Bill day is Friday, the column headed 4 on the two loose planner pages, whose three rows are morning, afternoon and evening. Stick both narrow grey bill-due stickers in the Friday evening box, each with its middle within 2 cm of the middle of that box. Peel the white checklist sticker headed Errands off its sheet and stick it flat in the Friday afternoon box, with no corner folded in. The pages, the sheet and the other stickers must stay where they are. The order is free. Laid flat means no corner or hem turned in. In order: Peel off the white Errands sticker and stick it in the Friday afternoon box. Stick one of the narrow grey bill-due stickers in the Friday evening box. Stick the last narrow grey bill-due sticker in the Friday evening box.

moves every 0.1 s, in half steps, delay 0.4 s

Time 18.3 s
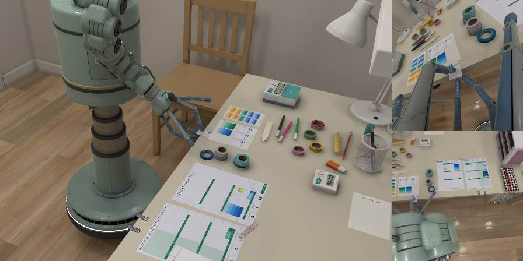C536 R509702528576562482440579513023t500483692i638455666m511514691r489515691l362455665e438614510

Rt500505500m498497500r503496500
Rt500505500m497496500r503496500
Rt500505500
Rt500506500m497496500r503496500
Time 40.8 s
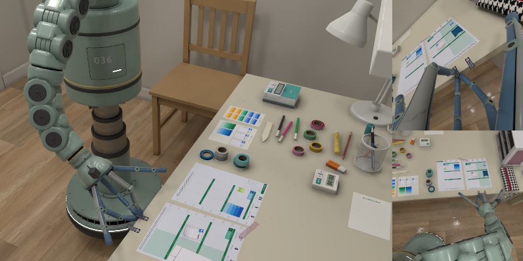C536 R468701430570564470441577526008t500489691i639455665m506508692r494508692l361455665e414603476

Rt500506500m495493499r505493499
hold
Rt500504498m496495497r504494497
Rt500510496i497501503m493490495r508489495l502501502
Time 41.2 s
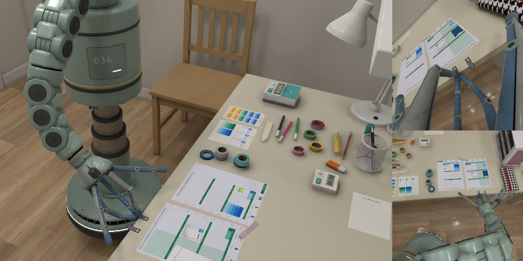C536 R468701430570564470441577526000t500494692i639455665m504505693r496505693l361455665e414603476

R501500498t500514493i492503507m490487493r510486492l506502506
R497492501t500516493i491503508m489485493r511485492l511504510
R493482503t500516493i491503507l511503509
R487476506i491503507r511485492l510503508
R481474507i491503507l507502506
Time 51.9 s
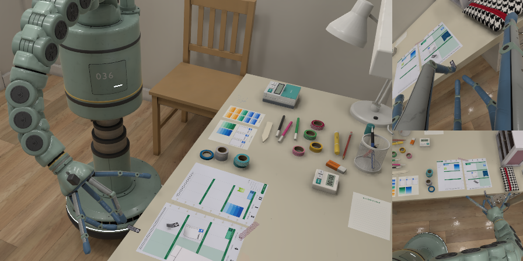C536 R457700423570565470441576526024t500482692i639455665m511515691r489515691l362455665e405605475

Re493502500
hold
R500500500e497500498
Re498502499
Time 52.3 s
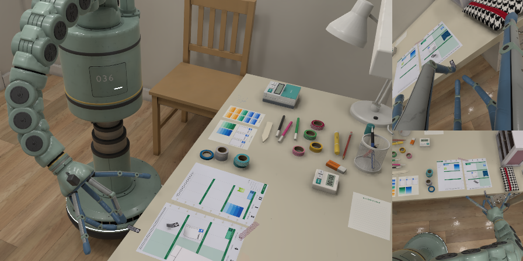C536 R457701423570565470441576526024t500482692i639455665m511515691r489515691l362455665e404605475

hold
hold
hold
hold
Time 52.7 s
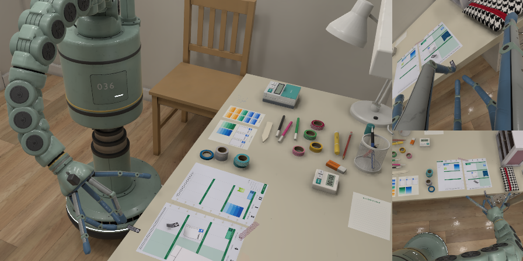C536 R457700423570565469441576526024t500482692i639455665m511515691r489515691l362455665e403605475

hold
R513502494
R525502490
R532502487
R527500489
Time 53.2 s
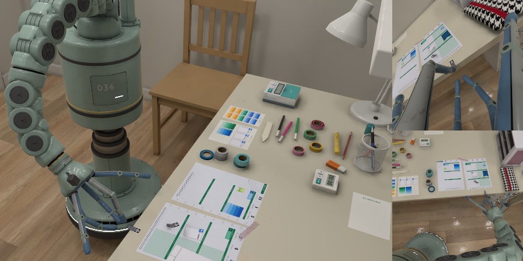C536 R457700423570565470441576526024t500482692i639455665m511515691r489515691l362455665e403605475

R517500492
hold
hold
Rt500503500m499498500r501498500
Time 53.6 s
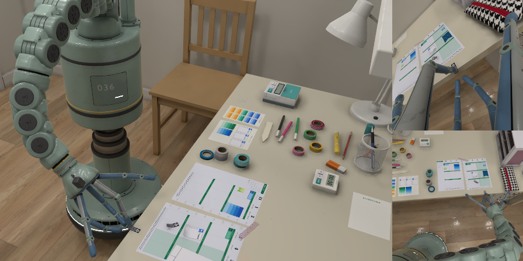C536 R461701421570565470441576526024t500482692i639455665m511515691r489515691l362455665e407606474

Rt500505500m497496500r503496500
Rt500505500
Rt500505500m497496500r503496500
Rt500505500m497496500r503496500
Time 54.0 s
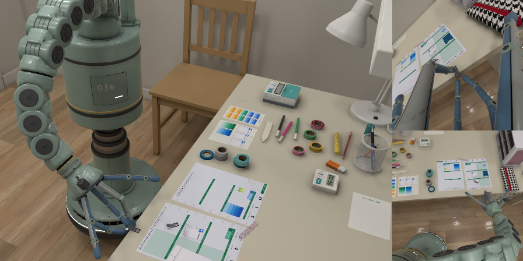C536 R463701420570565470441576526024t500482692i639455665m511515691r489515691l362455665e408607474

Rt500505500m497496500r503496500
Rt500505500m497496500r503496500
Rt500505500m497496500r503496500
Rt500505500m497496500r503496500
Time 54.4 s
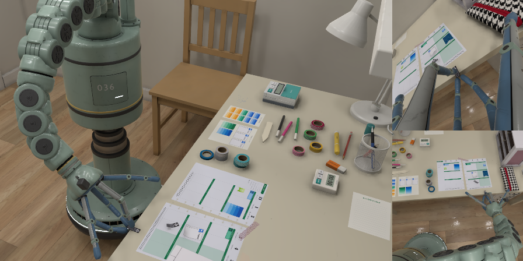C536 R463701420570565470441576526012t500488692i639455665m507510691r493510691l362455665e408607474

Rt500505500m497495500r503495500
Rt500506499m496494499r504494499
Rt500502499m495494499r505494499
Rm495493498r505493498
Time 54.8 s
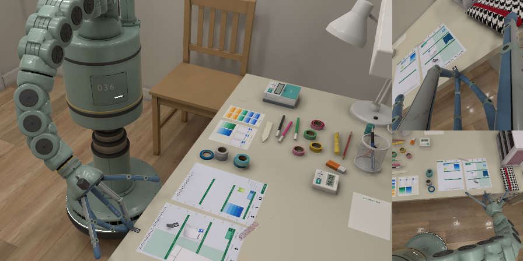C536 R463701420570565470441576526002t500495692i639455665m505507692r495506692l362455665e408607474

Rt500508496i499500501m495493496r505493496l501500501
Rt500514494i495502504m493491494r507491494l506502506
Rt500517493i490503509m492488493r508488493l509503508
R499496502i491503508l509503507
R496486502i491503507l509503507
R490478505i491503507l509503507
R481474507i491503506l509503507
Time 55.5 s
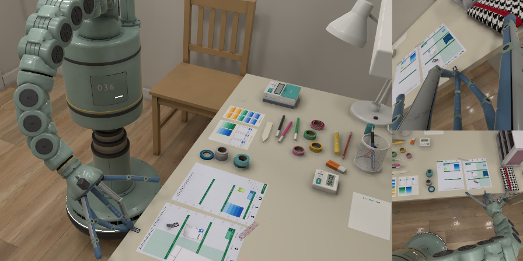C536 R463701420570565470441576526000t500495692i635456669m504505693r496505693l365456668e408606474

R483472508i490503506l510503506
R491468503i492503505l510503506
R497472501i491503505l510503506
Ri491503505l510503505
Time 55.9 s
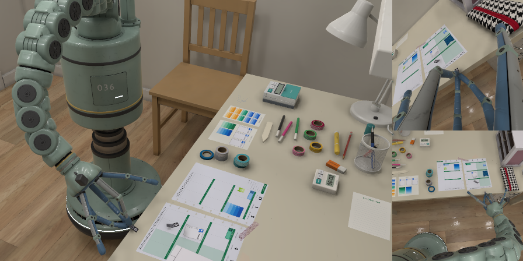C536 R462697421570565469441576526000t500496692i624460678m504505693r496505693l377460678e407604474

R500498500
Ri494502503
Ri496501502l503501501
Ri496501501
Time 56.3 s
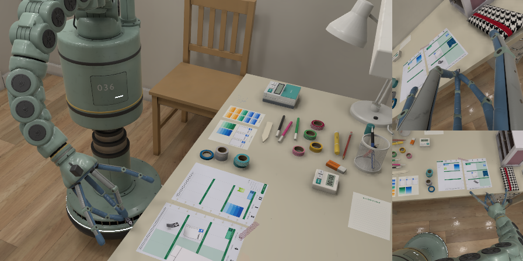C536 R460692422570565469441576526000t500496692i612464685m504505693r496505693l389464686e405598475

hold
hold
hold
hold
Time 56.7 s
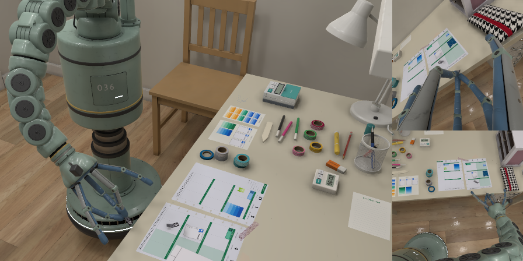C536 R460692422570565470441576526000t500496693i605466689m504505693r496505693l396466688e405598475

hold
hold
hold
hold
hold
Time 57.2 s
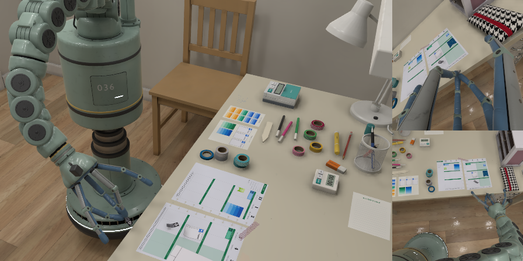C536 R460692422570565470441576526000t500496693i603467689m504505693r496505693l397467689e405598475

hold
hold
hold
hold
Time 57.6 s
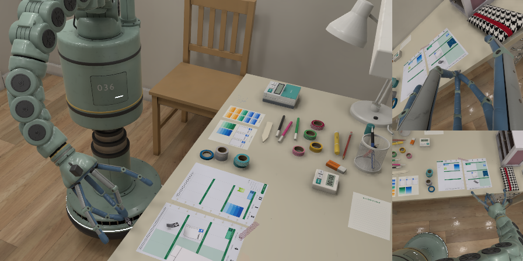C536 R460692422570565470441576526000t500496693i603467689m504505693r496505693l397467689e405598475

hold
hold
hold
hold
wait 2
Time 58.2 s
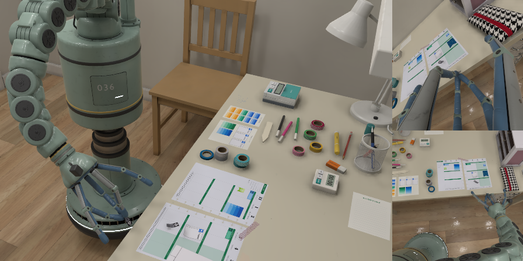C536 R460692422570565470441576526000t500496693i603467689m504505693r496505693l397467689e405598475

hold
hold
hold
hold
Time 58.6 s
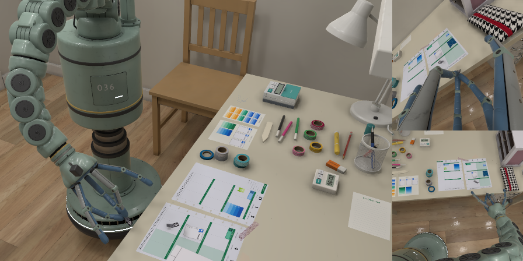C536 R460692422570565470441576526000t500496693i603467689m504505693r496505693l397467689e405598475

hold
hold
hold
hold
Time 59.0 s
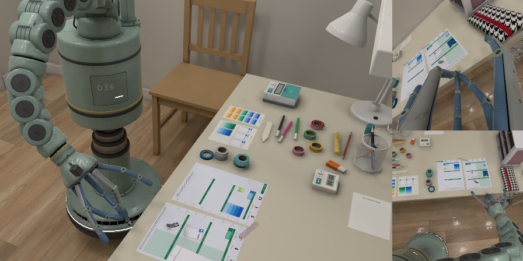C536 R460692422570565470441576526000t500496693i603467689m504505693r496505693l397467689e405598475

hold
hold
hold
hold
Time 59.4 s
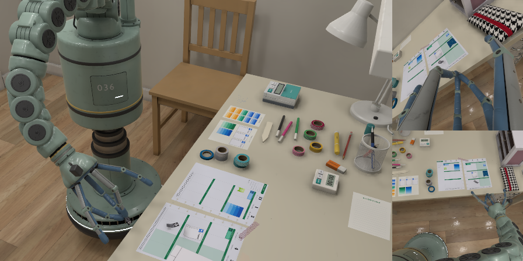C536 R460692422570565470441576526000t500496693i603467689m504505693r496505693l397467689e405598475

hold
hold
hold
hold
